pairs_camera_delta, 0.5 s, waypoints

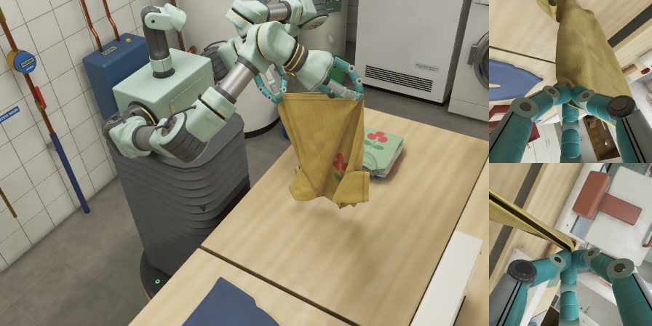R 255 -159 1111, 87 43 25, 43 -37 -82, 0, tips 0 -6 147, 7 4 146, -7 2 148. L 93 -180 1324, 41 91 6, 84 -40 37, 1, tips 0 9 148, 6 -4 148, -7 -4 148. Base. Camera 1900, -9 -75 -65

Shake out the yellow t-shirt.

R: position x=+14 y=-4 z=+10 rotation rx=+18.5 ry=+8.3 rz=+3.4 grip=+35 thumb thumb_x=+0 thumb_y=+26 thumb_z=-18 index index_x=-29 index_y=-17 index_z=-25 middle middle_x=+32 middle_y=-16 middle_z=-29 | L: position x=-11 y=-42 z=-20 rotation rx=+2.3 ry=-4.8 rz=-1.9 grip=+39 thumb thumb_x=+0 thumb_y=-29 thumb_z=-20 index index_x=-34 index_y=+20 index_z=-32 middle middle_x=+34 middle_y=+20 middle_z=-31 | base forward=+0 left=+0 turn_left=+0.0
